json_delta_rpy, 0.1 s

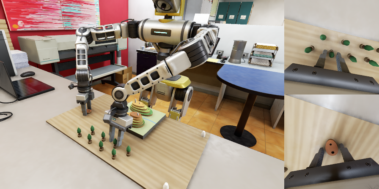R 429 -254 22, 0 0 -100, -88 -48 0, 51. L 531 57 43, 20 0 -98, 0 -100 1, 31. Base. Camera 894 417 496, -76 -50 -43, -56 82 4

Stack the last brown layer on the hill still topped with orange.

{"left": {"grip": 0.07}}
